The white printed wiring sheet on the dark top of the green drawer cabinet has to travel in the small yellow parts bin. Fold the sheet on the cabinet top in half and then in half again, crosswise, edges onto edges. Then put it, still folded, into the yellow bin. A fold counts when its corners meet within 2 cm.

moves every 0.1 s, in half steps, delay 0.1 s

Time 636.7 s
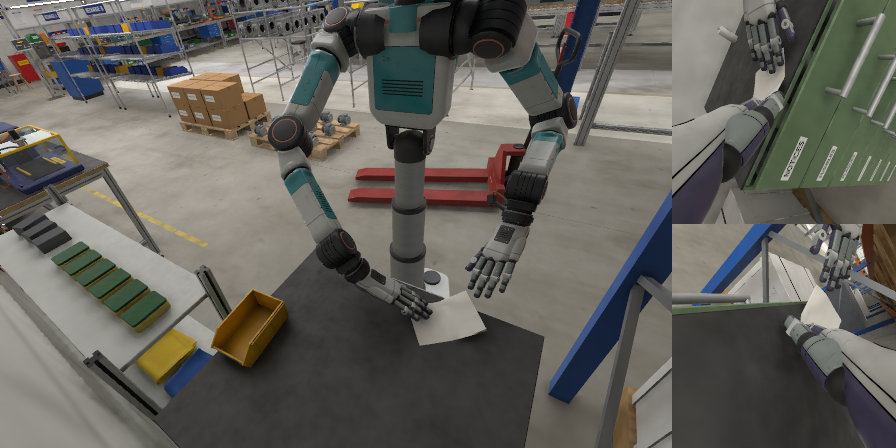C538 R513672366498597477599498484024t556604574i527639594m505648599r483641593l461621581e462583441 L587662378520596482583493555026t556396574i527360592m504350597r482358593l461379580e647596461

R525488510502512489500i500501499m500501498 L518530479500522508500
R524504515502516483500i499503497m499502497 L509532488497512507500
R520516516504518481500i499503496 L503534497497504507500
R511522510501512487500 L500522500
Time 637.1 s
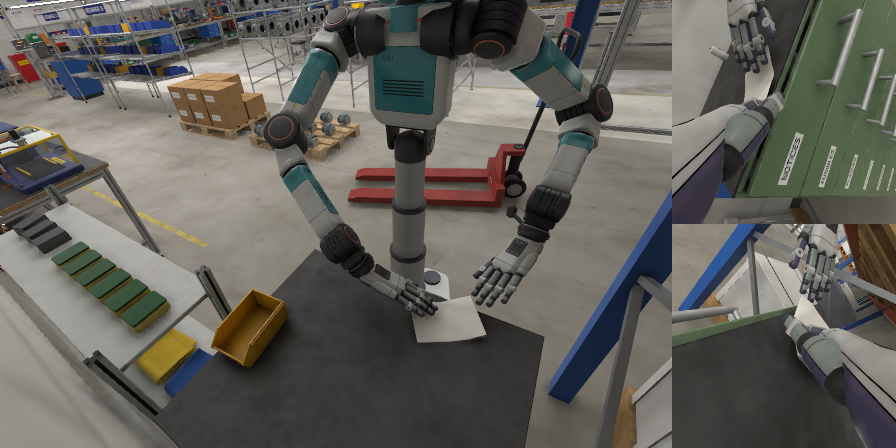C538 R518671368503598478597491476024t556604574i527638595m505648598r483641593l461621581e460584443 L589668375513597480590497544026t556396574i527360592m504350597r482358593l461379580e652591453

R505524503i500501498 L500506500500500502500
R500524500m500501500 L500500500
R497520503
R497512503i500499501
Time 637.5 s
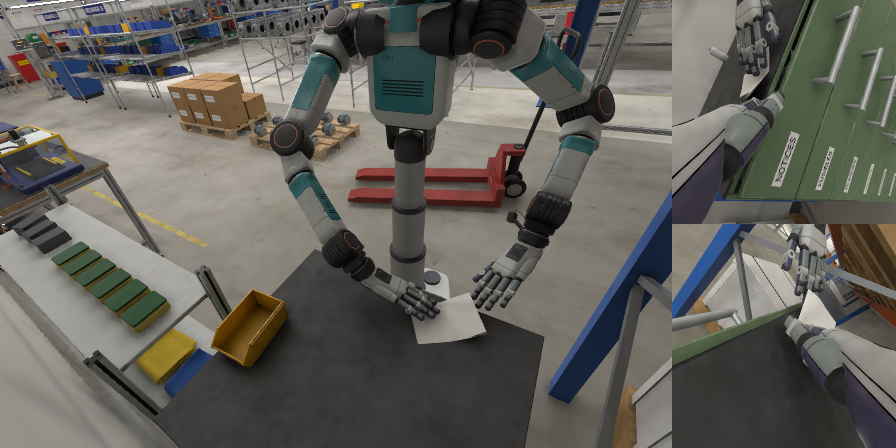C538 R520676369508597478594486470027t556604574i527641591m504650596r483641593l461621581e463590446 L589671374511597479590499543026t556396574i527360592m504350597r482358593l461379580e652591451

Ri501498503m500498502
Ri501496504m500497503
Ri501496505
Ri501495506m501496505
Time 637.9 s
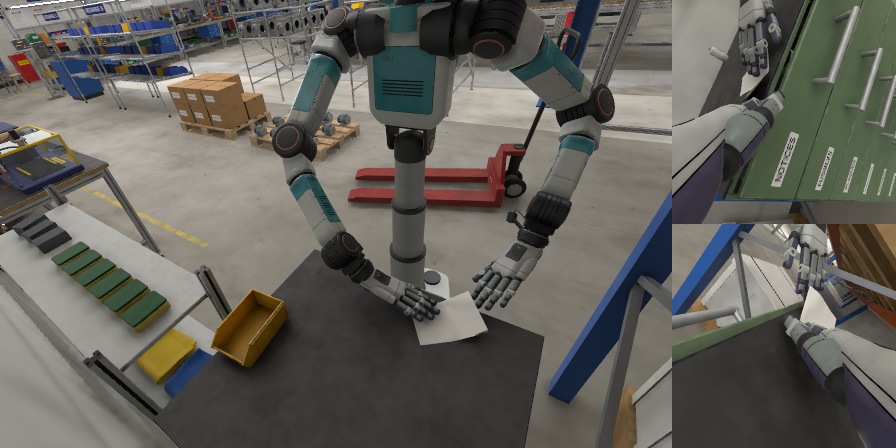C538 R520677369509597478594485470029t556604574i526643589m504652594r483641593l461621581e464591447 L589671375511597479590499543026t556396574i527360592m504350597r482358593l461379580e652591451

Ri502495506
Ri502494507m501496505
Rm501495506
Ri502494507
hold
Ri502494507 L490498500
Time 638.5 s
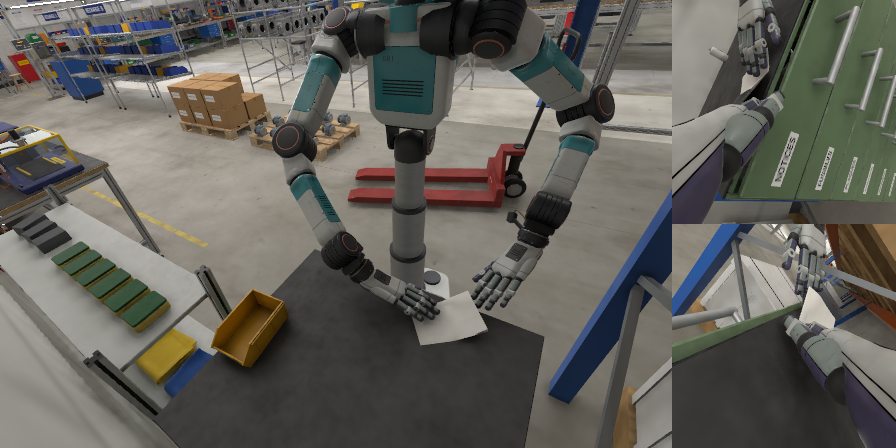C538 R520676369509597478594484470027t556604574i526641590m505651596r483641593l461621581e464591447 L589671375511597479590499543026t556396574i527360592m504350597r482358593l461379580e652591451

Ri502494507m500495506 L477498499
Ri502494507 L470498497
Ri502494508 L470494497
L469482499
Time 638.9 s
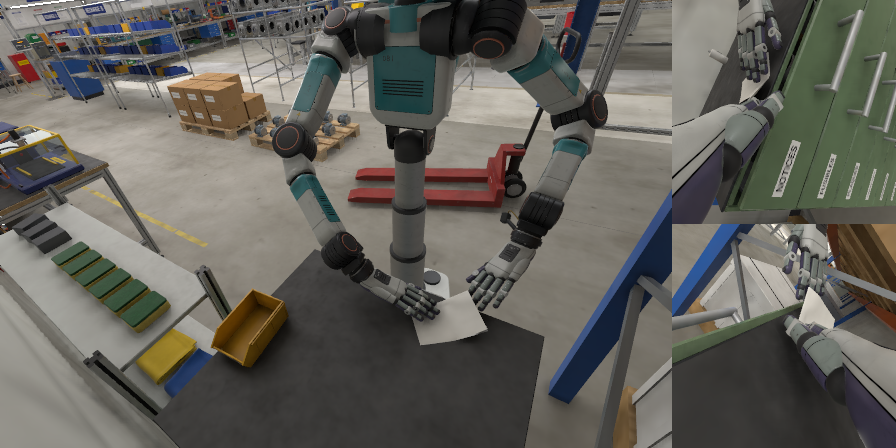C538 R520676369510597478594484470027t556604574i527641591m505650596r483641593l461621581e464591447 L584671374511597479590499543026t556396574i527360592m504350597r482358593l461379580e650594452

Ri502493508 L469470499
Ri502494506 L465468498501500496500e476524504
L458474498502500489500
Ri502493507 L456482496501500485500
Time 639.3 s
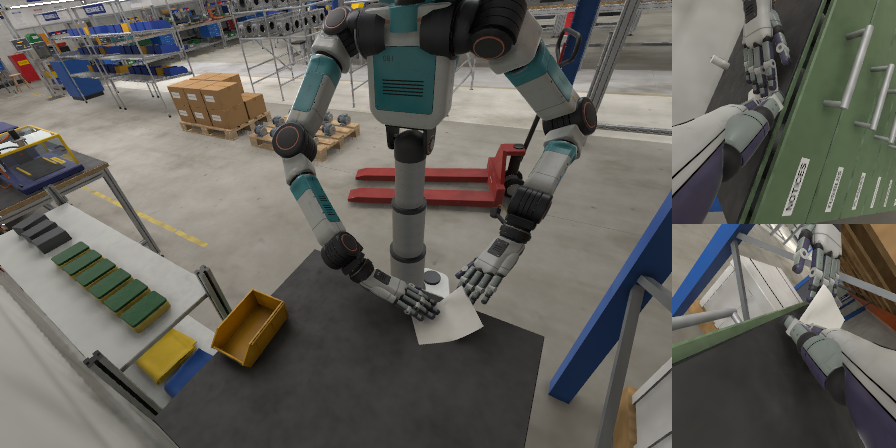C538 R520676369510597478594484470026t556604574i527640592m505649597r483641593l461621581e464592447 L577665374513597480590497543026t556396574i527360592m504350597r482358593l461379580e646598452

L460492495500500484500
L470500497502500483500
L479504499501500485500
L485506499500500492500
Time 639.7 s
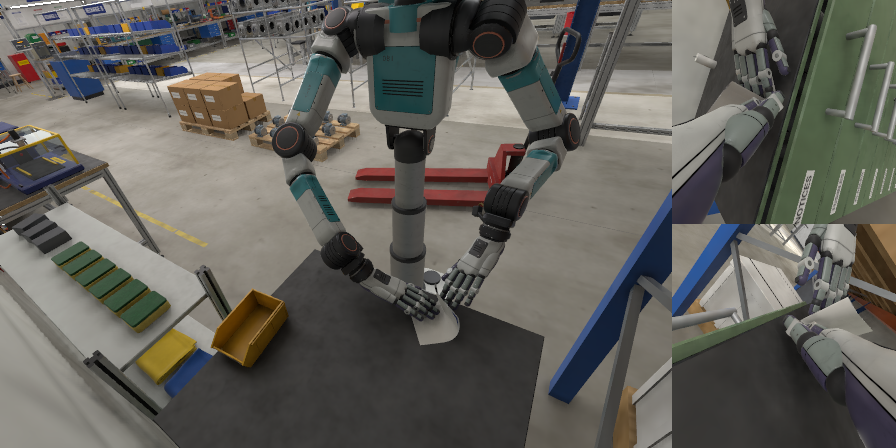C538 R520676369510597478594483470026t556604574i527640592m505649597r483641593l461621581e464592447 L570664373525595481589485543026t556396574i527360592m504350597r482358593l461379580e637606449

L492506500
L496504499
Rm499497504 Lm501500499
hold
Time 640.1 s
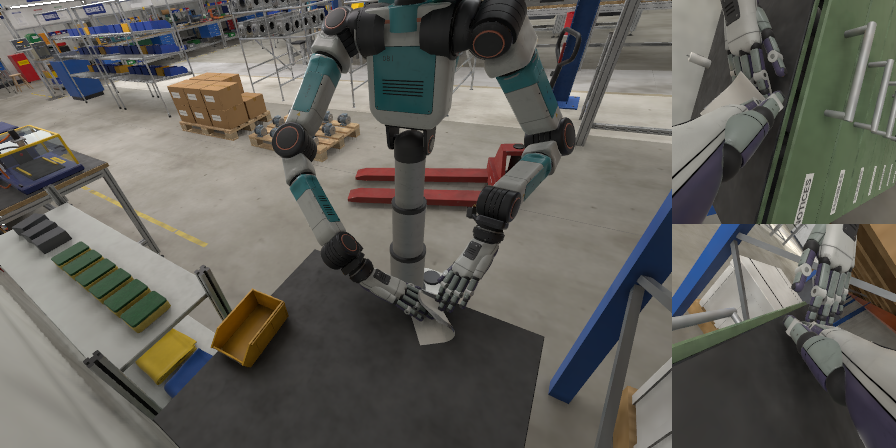C538 R520676369510597477594483470026t556604574i527640592m505649597r483641593l461621581e464592447 L568665373527594480589483543026t556396574i527360592m504350597r482358593l461379580e634608448

hold
Rm499498503
Rm499497503
Ri502494507 L506498501
Rm499498502 L521494501501500504500m501501501
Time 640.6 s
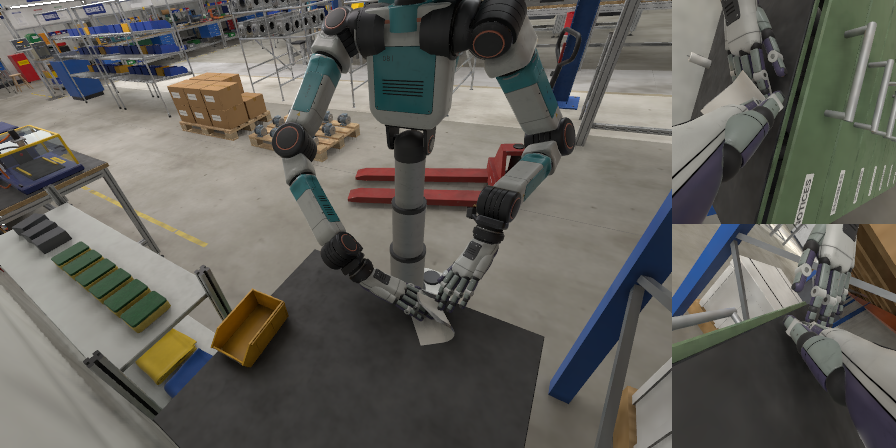C538 R520676369510597477594483470026t556604574i527640592m505650597r483641593l461621581e464592447 L568665373527594480589483543026t556396574i527360592m504350596r482358593l461379580e634608448

Rm499497502 L533490498500500508500
Ri502493508 L541486490498500509500m500500501
L539484484500500508500m499500501
Rm500497503 L534484480m499500500
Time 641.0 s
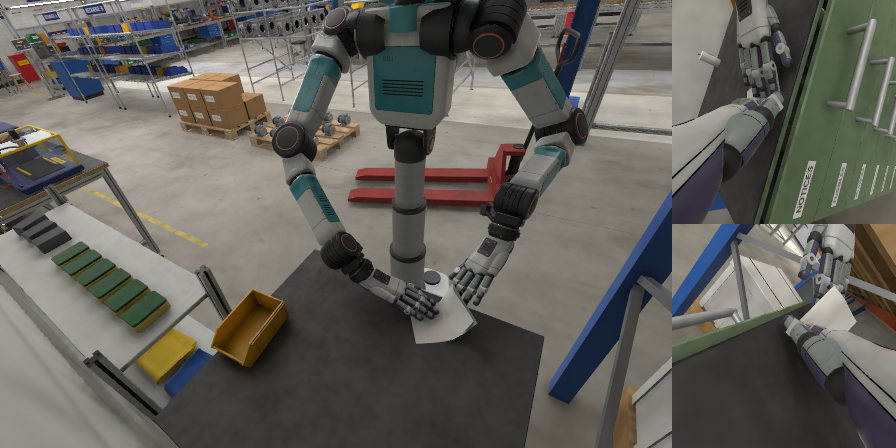C538 R520676369510597478594483470026t556604574i527640592m504649597r483641593l461621581e464592447 L575662372522595480589489543026t556396574i527360592m505350597r482358593l461379580e641603449

Rm500497504 L526486479
L514494489
hold
Rm500498502
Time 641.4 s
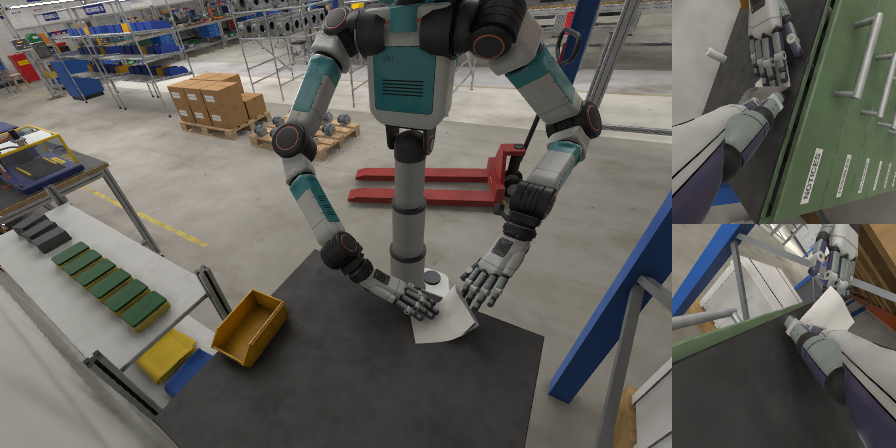C538 R520676369510597477594483470025t556604574i527640592m504649598r483641593l461621581e464592447 L580660369521596480590489543026t556396574i527360592m504351597r482358593l461379580e645599447

Rm500499502 L500498498
L505504495499504502500
L519518485500514508500
R499504502 L526524481500516510500
R502490500i502492508m500498502 L517512486
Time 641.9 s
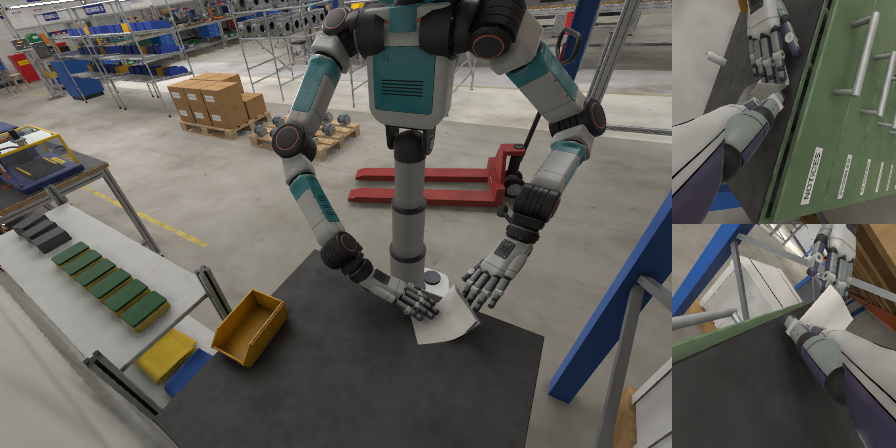C538 R520676369510597478594483470026t556604574i527640592m504649597r483641593l461621581e464592447 L581662367517596479592492539026t556396574i527360592m504350597r482358593l461379580e648596444

R490478502502500508500i502493507
R463472507501506512500i501495504m500501499e456450490 L499498502
R447472509502514516500i500500499m500502498e447432486
R455478509502518518500i499505495m500502498e459422475
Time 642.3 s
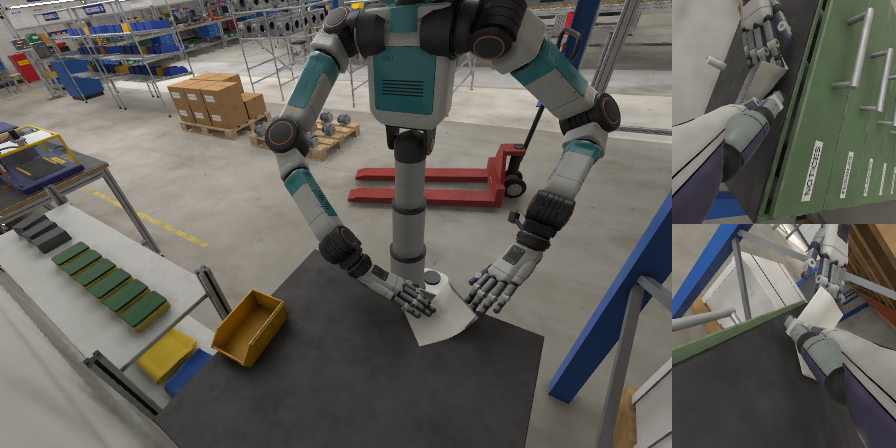C538 R516672370505597478594488468022t556604574i528633599m504648599r483641593l461621581e458586446 L583664366514597479593494536026t556396574i527360592m504350597r482358593l461379580e650594442

R467486510500518518500i498506494e483406453
R478498509501514512500i499505495m500501498e499432461
R489514507e503494495
R496526507m501500500e503532514 L500500502500502500500
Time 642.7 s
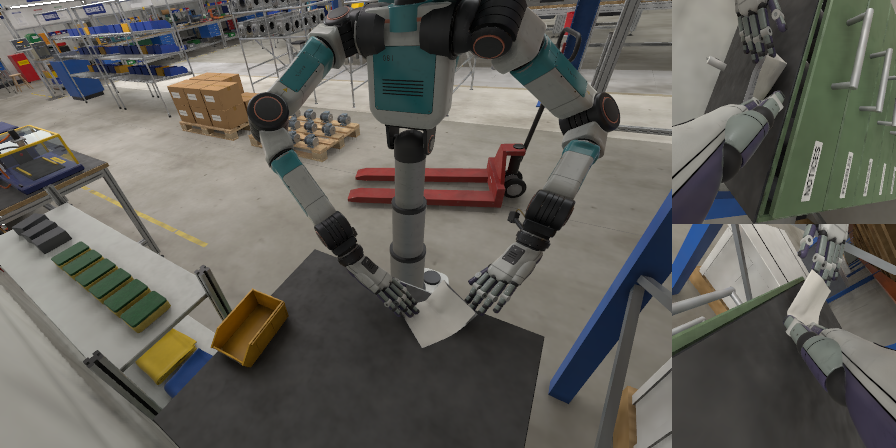C538 R507669371490597478590499457025t556604574i527639593m504650597r483641593l461621581e453569439 L584664366514597479593494536026t556396574i527360592m504350597r482358593l461379580e650593442

R493524506m500500501e502536518
R496514501e501524514 L500500500
R499510502500500502500e501512506
Ri500497503m500499502e504504499
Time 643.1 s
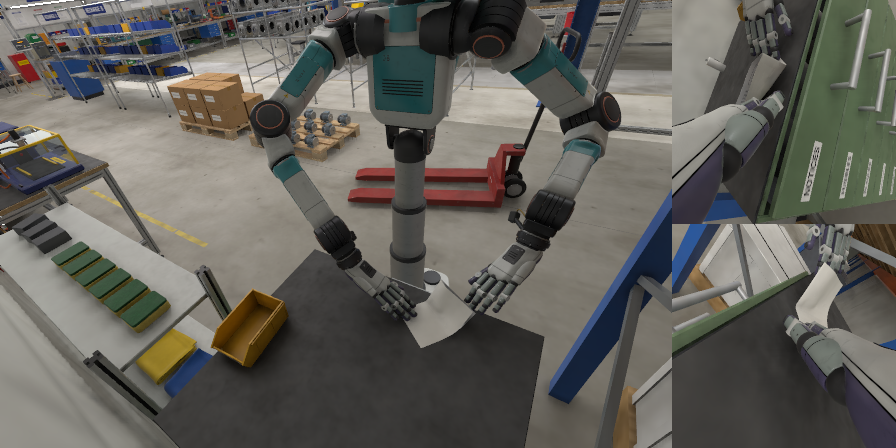C538 R507673372491597479590499456028t556604574i527642589m504652595r483641593l461621581e453575442 L583664366514597478594494535026t556396574i527360592m504350597r482358593l461379580e650593442

Ri501497504
Ri501497505m501498502
Ri501496505
R500496500i501495506m501496504 L495500514500492500500
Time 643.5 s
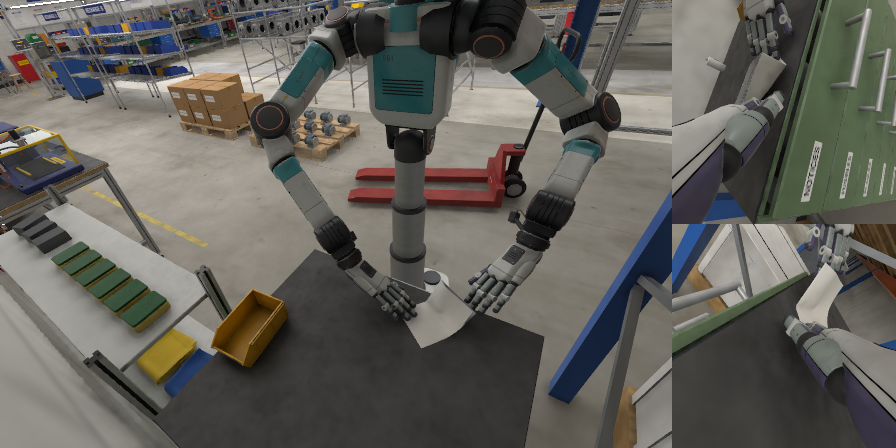C538 R507673372491597478590498456028t556604574i526642589m504652594r483641593l461621581e453576443 L583664366514597478594494535026t556396574i527360592m504350597r482358593l461379580e650593442

R503482497i501495506e495486495 L487504532500480502500
R501468498i501496505e489482496 L482504543499472502500
R500460500i500500501m500501500e486472495 L479504548498470500500
R494468491500494502500i500502498e492484500 L479504542500472500500
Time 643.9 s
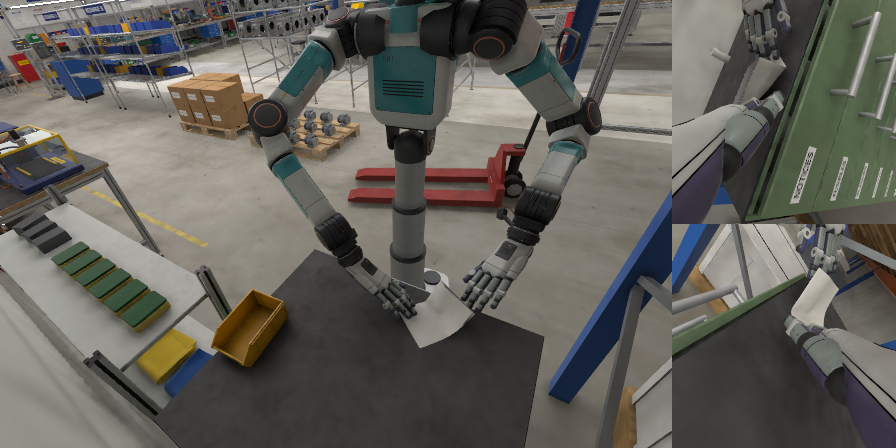C538 R507670372490597479590499456024t556604574i527638595m505648598r483641593l461621581e451573442 L581665371515597480588495547026t556396574i527360592m504350597r482358593l461379580e645599452

R487482478500484502500i500502497m500501499 L481504533500478500500
R483492473500478500500i500502497 L484504528500482500500
R479496470500474500500i500501499m500501499 L489502521500486500500
R475502463500468500500 L495500512
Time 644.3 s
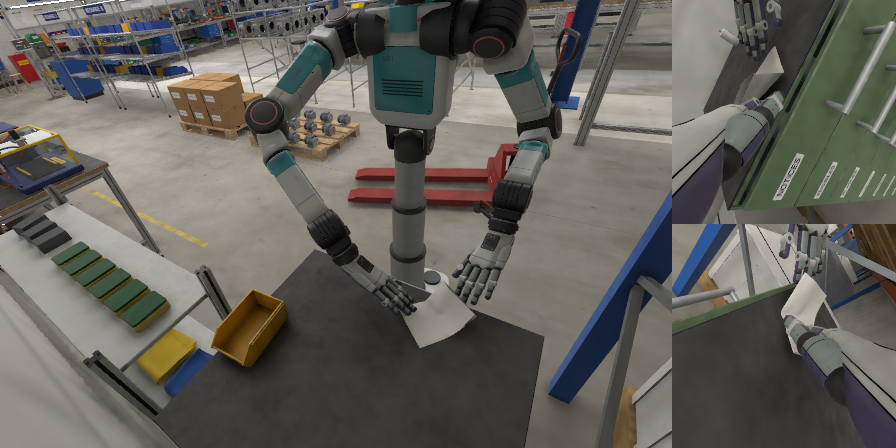C538 R504665367492597478595500468026t556604574i527640593m505650597r483641593l461621581e452576444 L577666380519597484577496563026t556396574i527360592m504350597r482358593l461379580e632606469

R481512463500470498500 L499500502500498500500
R493524481500484500500
R499528496
R499526502m500499500
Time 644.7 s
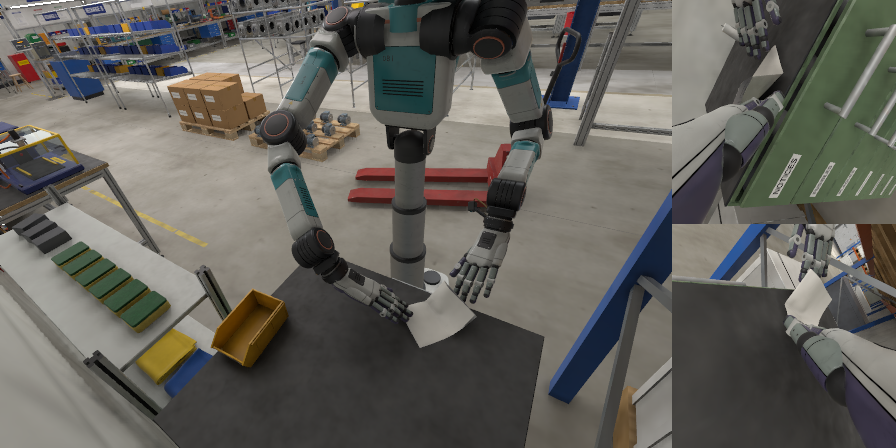C538 R501668361497597478599500484026t556604574i527640592m505650597r483641593l461621581e461583441 L576666381519597484576496565026t556396574i527360592m504350597r482358593l461379580e632606470

R498524500
R496522501
R496516501
Rm500500501
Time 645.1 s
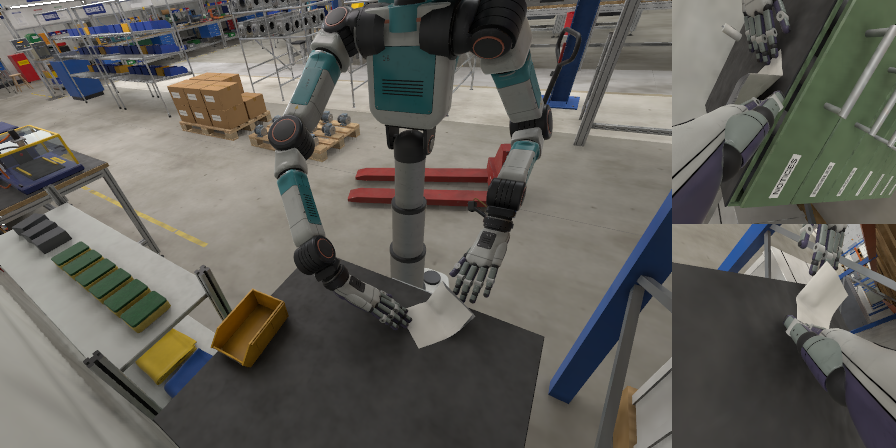C538 R501673362497597477599499484027t556604574i527642591m504650596r483641593l461621581e464585441 L576666381519597484576496565026t556396574i527360592m504350597r482358593l461379580e632606470

Rm500499503
Ri500497503
R498506500i501496504
Rm501498503
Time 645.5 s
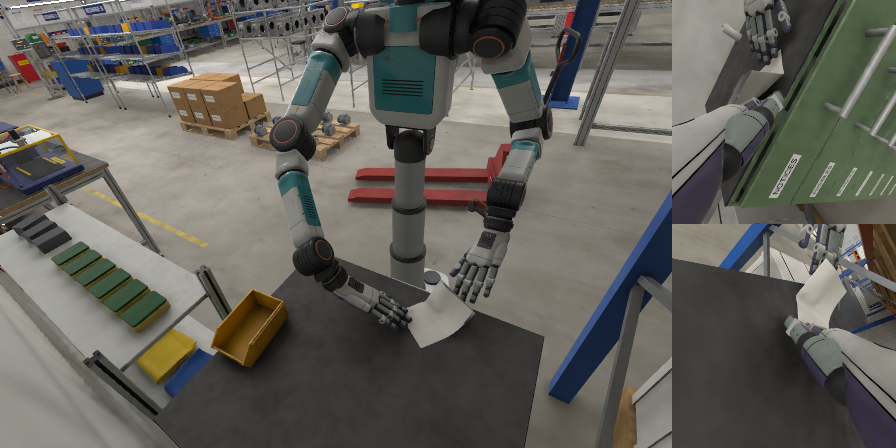C538 R500673362498597477599498484028t556604574i526643589m504652595r483641593l461621581e464586441 L576666381519597484576496565026t556396574i527360592m504350597r482358593l461379580e632606469

Ri501496505
R498506500501500504500i501496505
Rm501497503 L498500500
Ri502495506 L489498498
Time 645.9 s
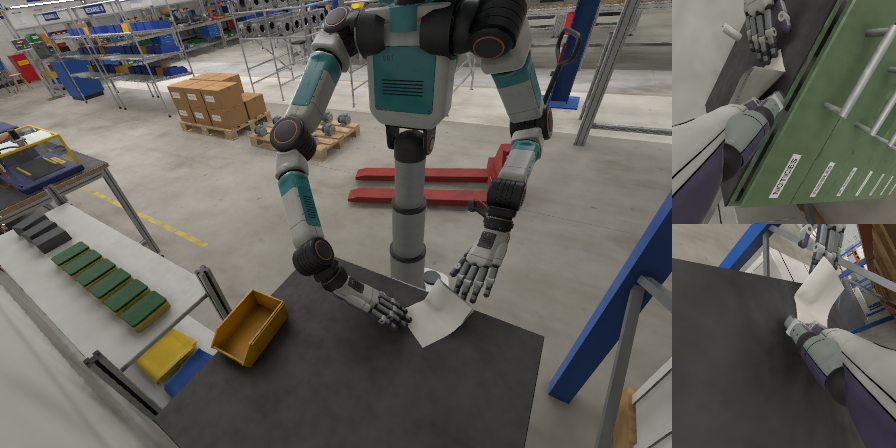C538 R500673362498597477599498484028t556604574i526642590m504651595r483641593l461621581e465586441 L576666381519597484576496565026t556396574i527360592m504350597r482358593l461379580e632606469

Rm501496504 L478496495
Ri502495507m501496505 L471488492
Rm501496505 L471478488
Ri501494507 L466466487503500493500e467524481
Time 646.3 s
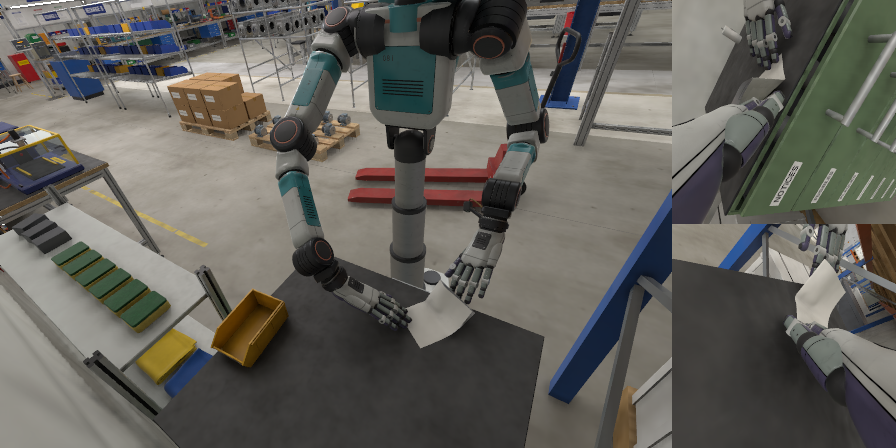C538 R500673362499597477599498484027t556604574i527641591m504650596r483641593l461621581e465586441 L572665380519597484576496565026t556396574i527360592m504350597r482358593l461379580e629608468

Ri501495506 L462460486505500485500
L455462484508500480500
Ri501494506 L451466483509500475500
L451476483508500473500
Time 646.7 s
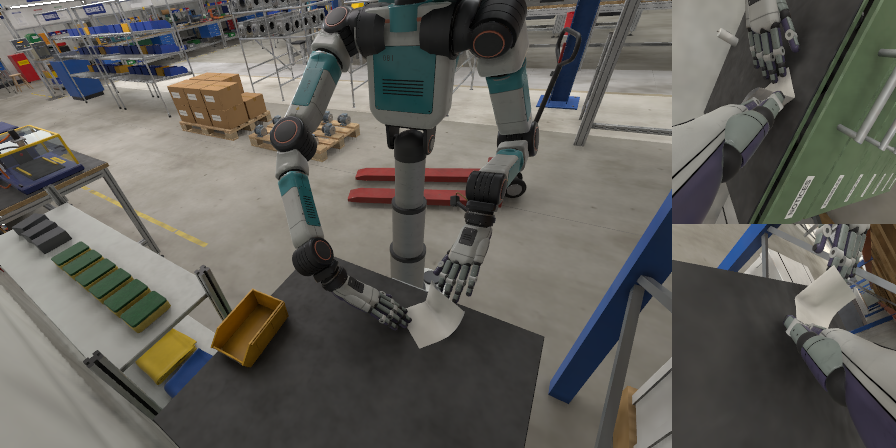C538 R501673362499597477599497484026t556604574i527641591m504650597r483641593l461621581e465586441 L564657377528595487575486565026t556396574i527360592m504350597r482358593l461379580e620615461

L451490485509500475500
L457504485508500480500e454516437
L466512487507500484500e477506440
Ri502494506 L484510492504500491500e491502463
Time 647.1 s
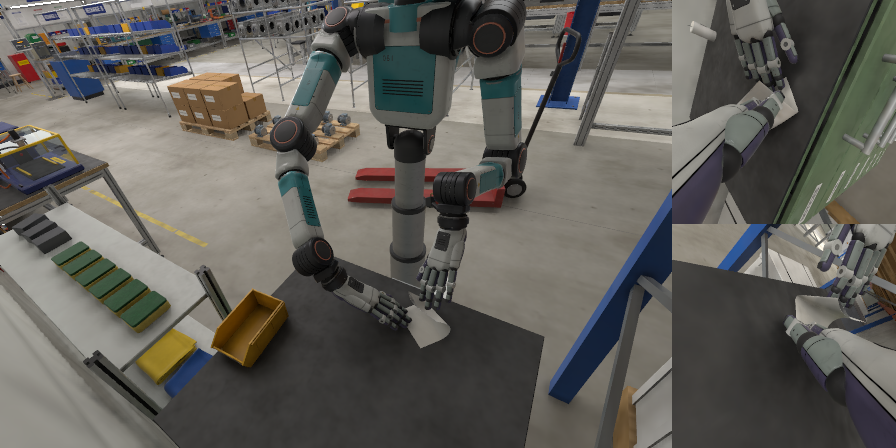C538 R501673362499597477599497484026t556604574i527640592m504650597r483641593l461621581e465586441 L554654374546589493571469563026t556396574i527360592m504350597r482358593l461379580e607620447

L495504497e497500488
hold
Ri502494507
hold
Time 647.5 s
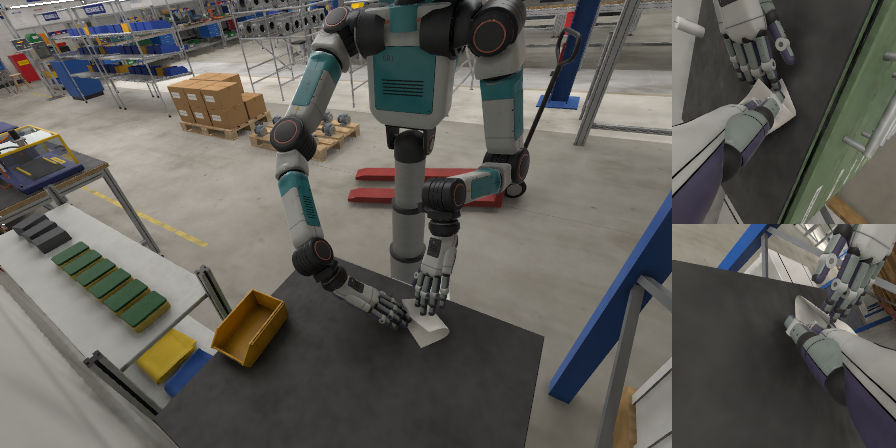C538 R501673362499597477599497484026t556604574i527640592m505649597r483641593l461621581e465586441 L552655373549587494569465563026t556396574i527360592m504350597r482358593l461379580e606621442

L500502500
Ri502495507 L496510501
L492520500
L492526500
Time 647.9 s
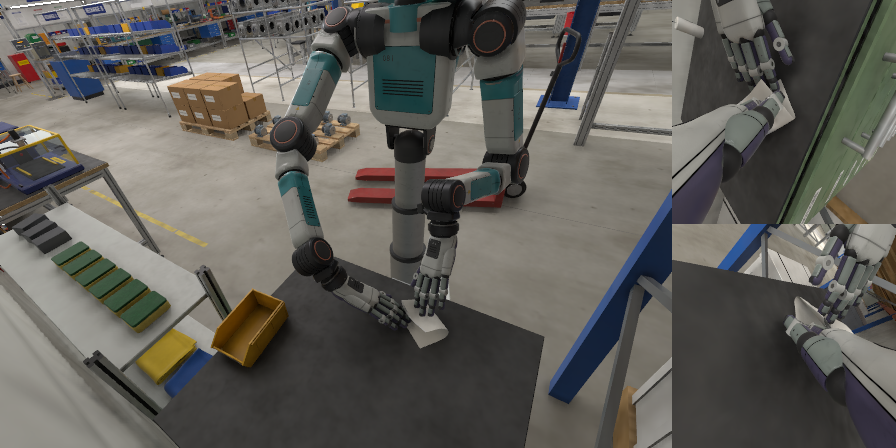C538 R500673362499597477599497484026t556604574i527640592m505649597r483641593l461621581e465586441 L552657373549587494569465563026t556396574i527360592m504350597r482358593l461379580e605621442

Rm500498503 L494524499
L496522501
R499508502i501495506m500498502 L498518500
R500500502i501495505m500499501 L503516503
